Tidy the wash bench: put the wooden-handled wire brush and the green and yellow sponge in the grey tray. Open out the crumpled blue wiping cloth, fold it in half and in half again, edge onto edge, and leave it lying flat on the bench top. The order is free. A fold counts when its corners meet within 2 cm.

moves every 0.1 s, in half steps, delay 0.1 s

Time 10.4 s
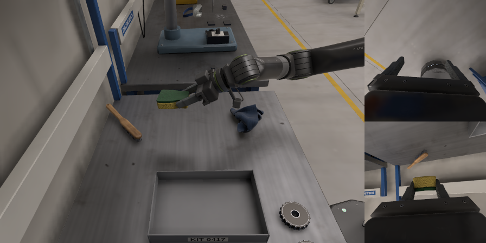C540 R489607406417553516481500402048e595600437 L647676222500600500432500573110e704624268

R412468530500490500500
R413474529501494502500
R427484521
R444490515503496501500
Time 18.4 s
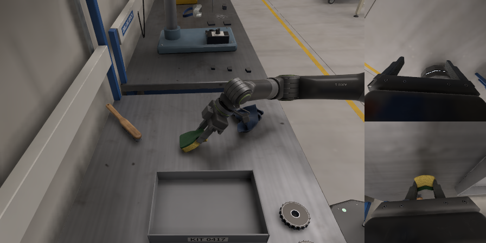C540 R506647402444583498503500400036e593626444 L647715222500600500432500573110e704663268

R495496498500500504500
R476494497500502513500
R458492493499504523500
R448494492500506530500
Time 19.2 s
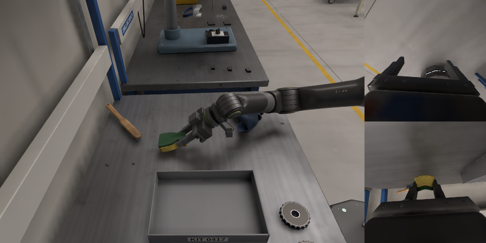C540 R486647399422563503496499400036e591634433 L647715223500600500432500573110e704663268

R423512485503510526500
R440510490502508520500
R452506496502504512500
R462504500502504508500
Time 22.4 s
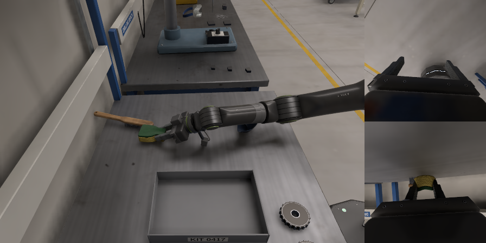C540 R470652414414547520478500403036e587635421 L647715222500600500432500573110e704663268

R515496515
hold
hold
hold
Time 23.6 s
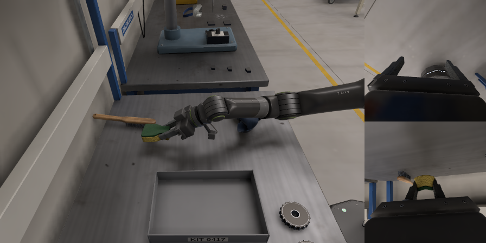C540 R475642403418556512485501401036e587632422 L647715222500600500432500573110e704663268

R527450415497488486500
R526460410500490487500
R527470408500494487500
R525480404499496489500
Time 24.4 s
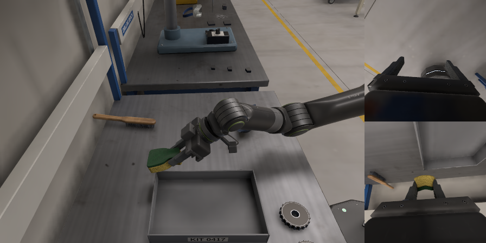C540 R485630362429570503496500400036e582624395 L647715222500600500432500573110e704663268

R525510404499498494500
R526518406500500496500
R526530413
R522546424499500498500
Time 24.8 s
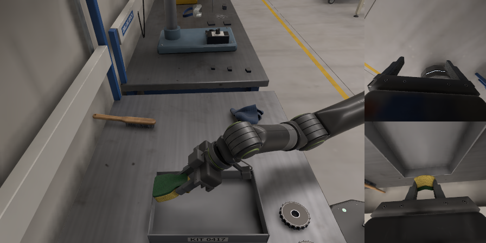C540 R490634341432573503496500400036e584622378 L647715222500600500432500573110e704663268

R517558447
R510562476
R504558498
R504546503
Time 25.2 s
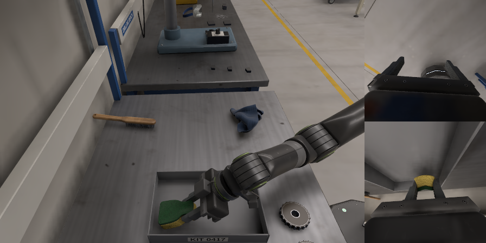C540 R493647331433574502496500400036e588625370 L647715222500600500432500573110e704663268

R504530503500500500533
hold
R505500502
hold
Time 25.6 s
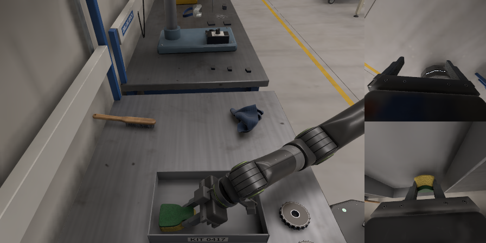C540 R492652331433574502496500400044e589629370 L647715222500600500432500573110e704663268

R504498503
hold
hold
hold
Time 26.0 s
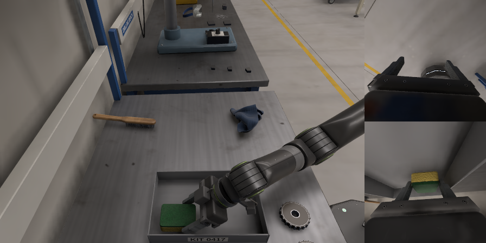C540 R492653331433574502496500400069e589629370 L647715222500600500432500573110e704663268

hold
hold
R504496503
R502496504
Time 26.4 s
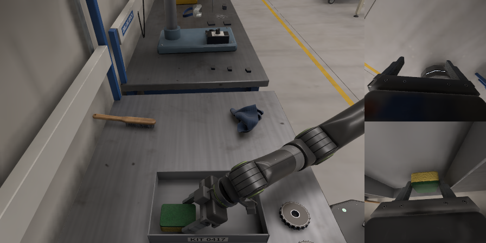C540 R492652331433574502496500400069e589629370 L647715222500600500432500573110e704663268

hold
hold
hold
R512466500
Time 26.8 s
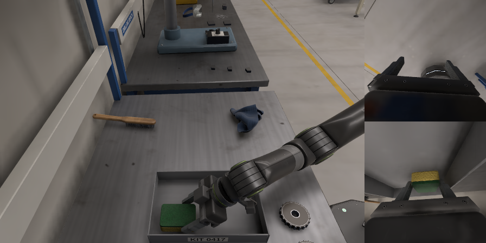C540 R492652331433574502496500400069e589629370 L647715222500600500432500573110e704663268

R516436505500500500491
R512422526
R502426549501500502500
R487446573500502504500
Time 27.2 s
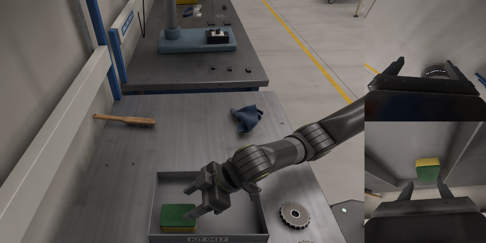C540 R494639335433574502496500400060e587626372 L647715222500600500432500573110e704663268

R478468589500504504500
R473478597500504504500
R474480598499502507500
R477484597500502509500
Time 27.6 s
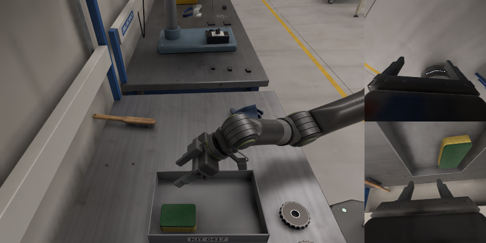C540 R488632355430571504494500400060e583625385 L646715222500600500432500573110e704663268

R478488598500504509500
R479494600501504511500
R481502599502504512500
R481506599501504515500
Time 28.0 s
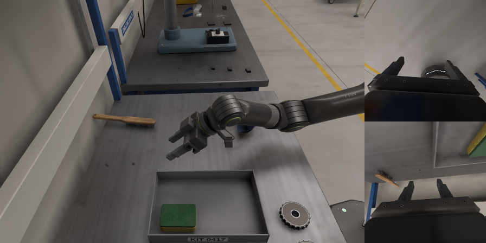C540 R482631377425566506492500400060e582626402 L647715222500600500432500573110e704663268

R483506598501504515500
R483508598501504515500
R482512596501504515500
R483520598503504514500
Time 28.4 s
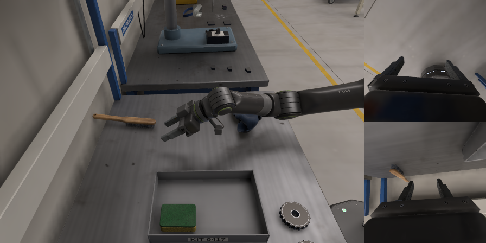C540 R477633399418557509489500401060e585628419 L647715222500600500432500573110e704663268

R484528595502506512500
R484534593500506513500
R485534586502504512500
R489528572501504511500
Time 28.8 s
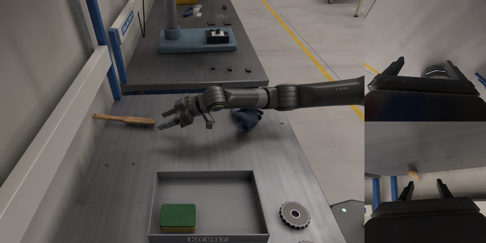C540 R472641420413548513485500401060e589629432 L647715222500600500432500573110e704663268

R496520550502504508500
R500510525
hold
hold
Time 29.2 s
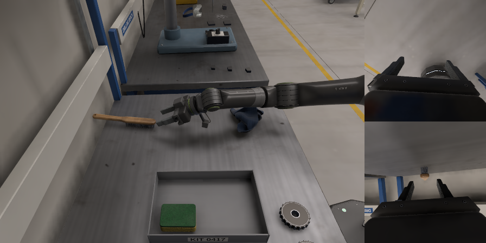C540 R471645429412544515483500401060e591630436 L647715223500600500432500573110e704663268

hold
hold
hold
R504496498
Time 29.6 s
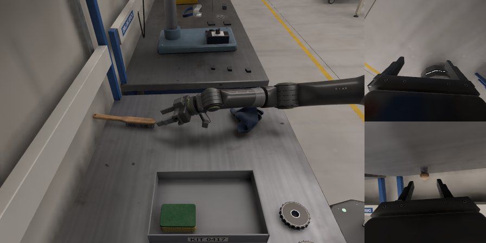C540 R471645429412544515483500401060e591630436 L647715222500600500432500573110e704663268

hold
hold
hold
R489494504500502504500
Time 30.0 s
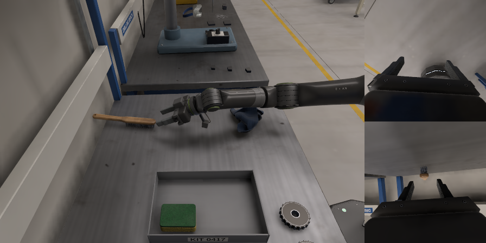C540 R470645429412544515483500401060e591630435 L647715222500600500432500573110e704663268

R473492508499502507500
R466492509502502508500
R466490509502502508500
R471490509501502506500
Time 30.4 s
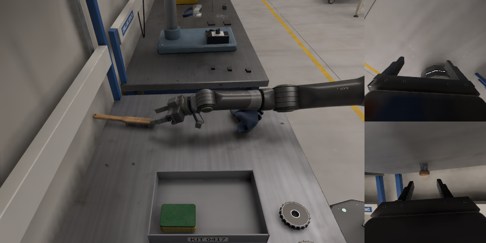C540 R463644430410540517482500402060e587628428 L647715222500600500432500573110e704663268

R477492508501502506500
R490494503
R504496500501500502500
hold
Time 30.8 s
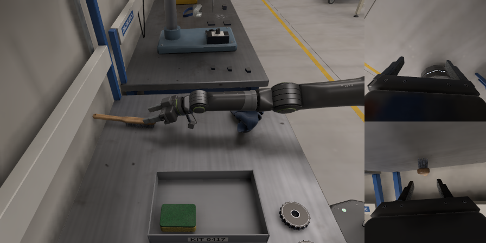C540 R458643431409537518481500402060e582619417 L647715222500600500432500573110e704663268

R508496502
hold
hold
hold
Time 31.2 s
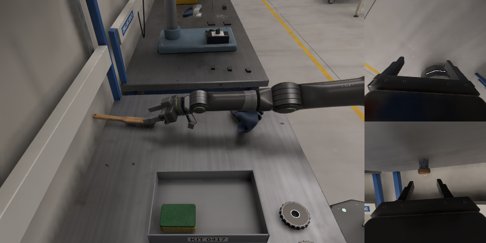C540 R458643432409537518481500402060e582618417 L647715222500600500432500573110e704663268

hold
R510500501 L503504501
R509514500e500516496 L503516501e495512498
R509528500e499532494 L503530501e495530498
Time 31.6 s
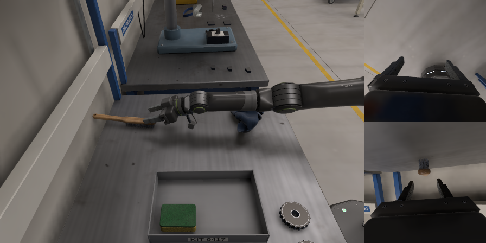C540 R458644432409537518481500402060e582619417 L647716222500600500432500573110e704663268

R508536498e499538494 L503538501e496538497
R507528501e497530495 L502532499e496530497
R509514500e499516494 L503516501e496516497
L503502501
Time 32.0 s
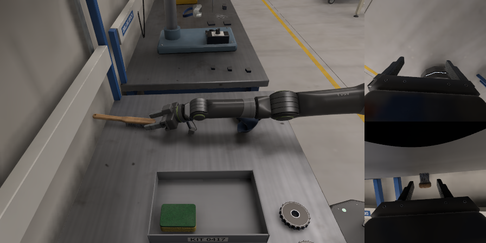C540 R458652432409537518481500402060e582627417 L647724222500600500432500573110e704671268

hold
hold
hold
R506498499500500500464
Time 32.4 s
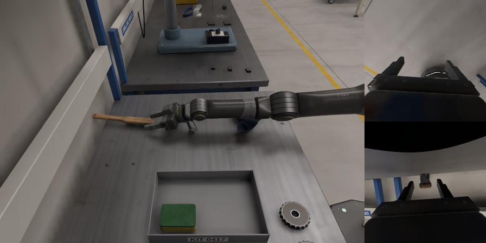C540 R458652432409537518481500402060e582628417 L647723222500600500432500573110e704672268

hold
hold
hold
hold
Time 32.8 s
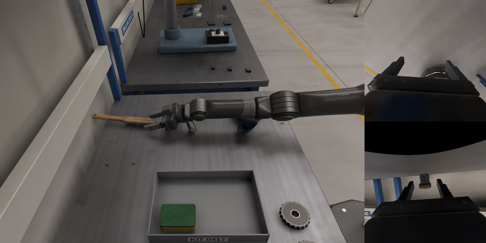C540 R458652432409537518481500402060e582626416 L647724222500600500432500573110e704672268

hold
hold
hold
hold
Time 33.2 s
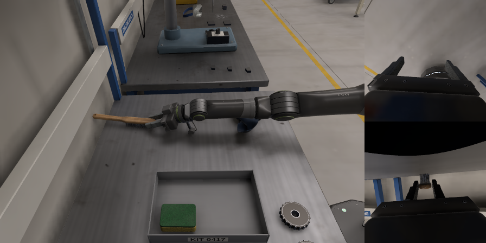C540 R458652432409537518481500402030e582626416 L647724222500600500432500573110e704672268

hold
hold
R518496499499500494500
R531496494497500486500
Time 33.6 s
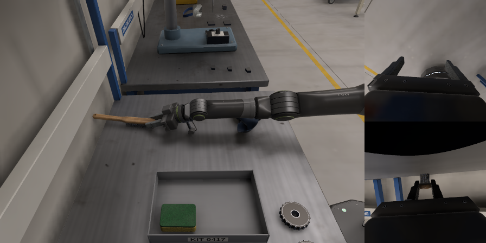C540 R458652432409537518481500402030e582626416 L647724222500600500432500573110e704672268

R544498492495498478500
R549500489494498472500
R551500486493496467500
R552502483493496467500
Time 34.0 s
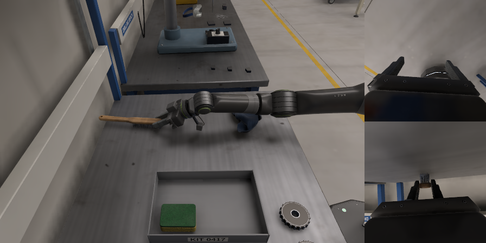C540 R467652430417553515482500402030e585632426 L647723223500600500432500573110e704672268

R553502485494494469500
R553500485494492469500
R553500485495492471500
R552500483497492474500
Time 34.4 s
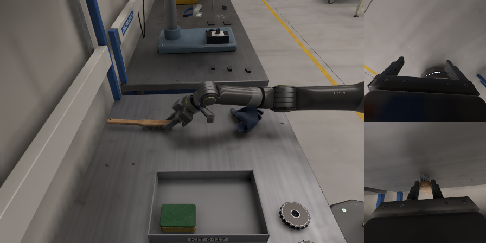C540 R478652426430571509487500401030e587630432 L647724222500600500432500573110e704672268

R546500484496494477500
R539500488497496479500
R527498492500496487500
R514498497499498494500
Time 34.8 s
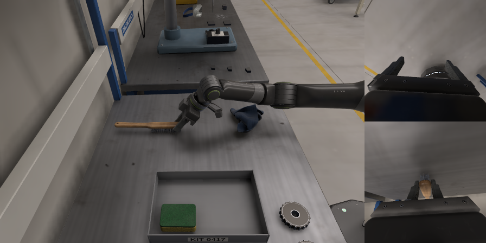C540 R486652423442581505491500400030e587629434 L647724222500600500432500573110e704672268

hold
hold
R504498500500500500490
hold
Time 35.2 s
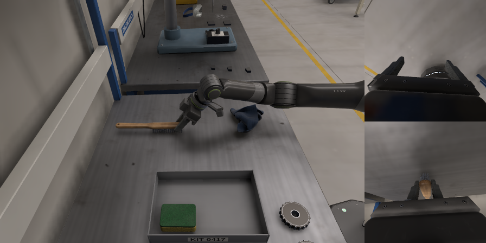C540 R487652423443582505492500400030e588628435 L647724222500600500432500573110e704672268

hold
hold
hold
hold
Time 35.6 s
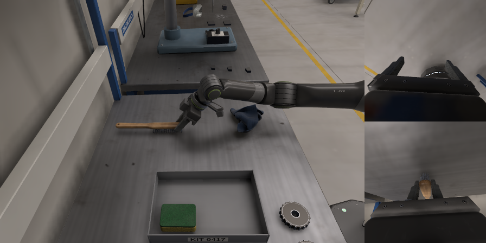C540 R487652423442582505492500400029e588629435 L647724222500600500432500573110e704672268

hold
R503492501 L503492501
R503482501e495484487 L503482501e496480497
R504468500e497472490 L502472499e496466497
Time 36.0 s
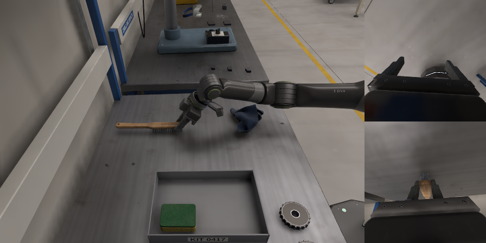C540 R487652423443582505492500400029e587628435 L647723223500600500432500573110e704672268

R506458499e498464492 L504462498e495458498
R505450502e495460491 L504454500e496456497
R504446500e494456489 L503450501e495456498
R504452500e497460490 L501456502e495456498
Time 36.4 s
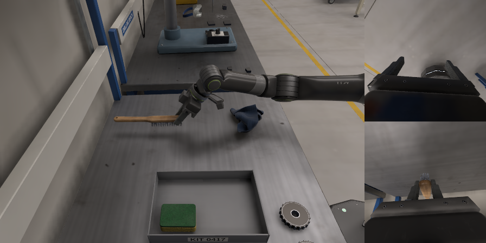C540 R487643423443582505492500400029e587620434 L647714222500600500432500573110e704664268

R504458500e497462490 L503460501e495456498
R503458501e497462490 L503460501e495456498
R504456500e497462490 L503458501e495456498
R504458500e497464490 L503460501e495456498
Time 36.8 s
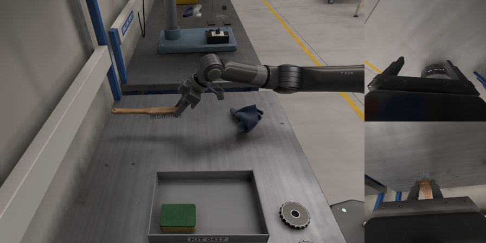C540 R487633423443582505492500400029e587611434 L646704222500600500432500573110e704655268

R504460500e497464490 L503464501e495456498
R504458500e497462490 L503462501e495456498
R504458500e497462490 L503460501e495456498
R504458500e497462490 L503458501e495456498
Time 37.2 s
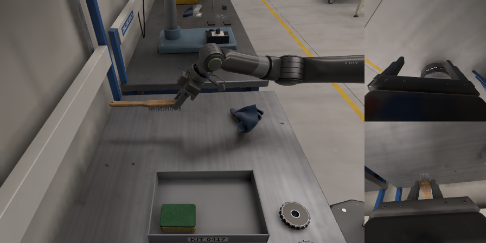C540 R487625423443582505492500400029e587603434 L646696222500600500432500573110e704647268

R504456500e497462490 L503458501e495456498
R504458500e497462490 L503460501e495456498
R504458500e497462490 L504462500e495456498
R504460500e497462490 L504462500e495456498
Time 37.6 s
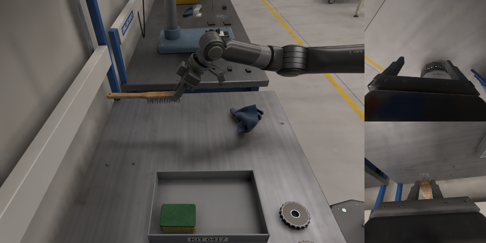C540 R487616423443582505492500400029e587594434 L646687222500600500432500573110e704638268

R504458500e497462490 L503460501e495456498
R504458500e497462490 L503460501e495456498
R505456502e497462490 L503458501e495456498
R505458502e497462490 L503460501e495456498
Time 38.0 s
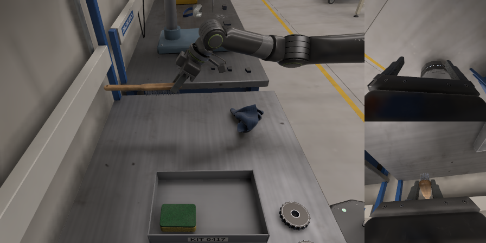C540 R487607423443582505492500400029e587585434 L646678222500600500432500573110e704629268

R506462499e497464490 L503464501e495456498
R506470499e497468490 L503472501e494456501
R504480500e497480490 L504482500e495468498
Le495484498
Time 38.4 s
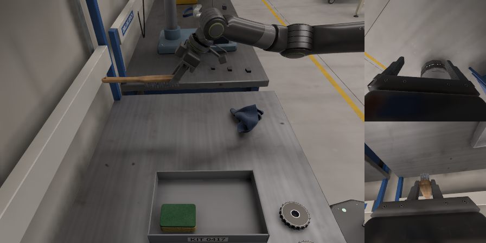C540 R487600423443582505492500400029e587577435 L646671222500600500432500573110e704621268

hold
L503498501
hold
hold
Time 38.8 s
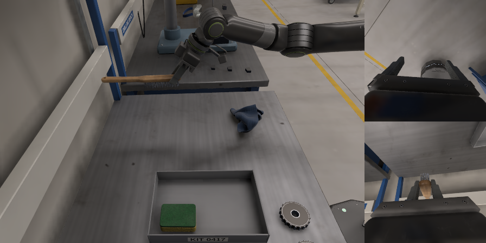C540 R487600423443582505492500400029e588576435 L646671222500600500432500573110e704619268

R523498476
R540504448
R550506429
R558508418
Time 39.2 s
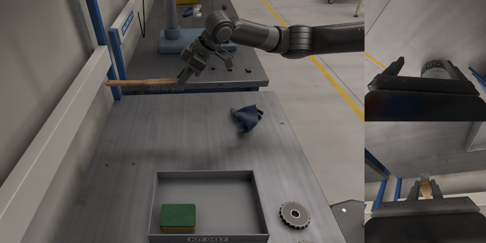C540 R492601415443582505491500400029e589579437 L647671222500600500432500573110e704619268

R562510414
R562510414
R561510415
R560510413
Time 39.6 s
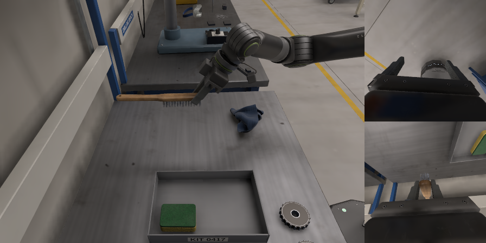C540 R505604397443582505491500400029e591587436 L647671222500600500432500573110e704619268

R561510412
R560512413
R559520416
R557532421
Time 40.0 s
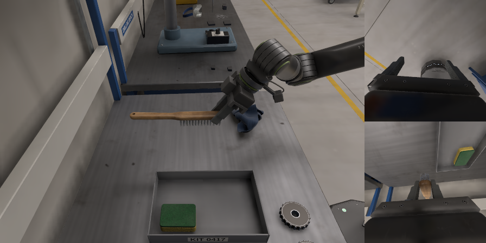C540 R518608377443582505491500400029e591597425 L646671222500600500432500573110e704619268

R549542432
R543548440500498500500
R537558450500496500500
R533564457
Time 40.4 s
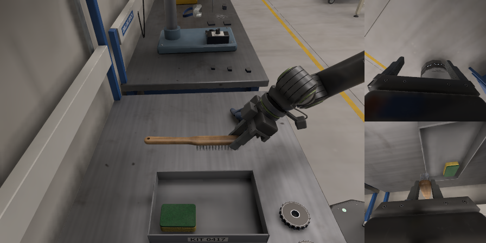C540 R528618362443582504492500400029e596610411 L646671222500600500432500573110e704619268

R531568460500496500500
R529566461
R526556468501498502500
R519542476499498503500
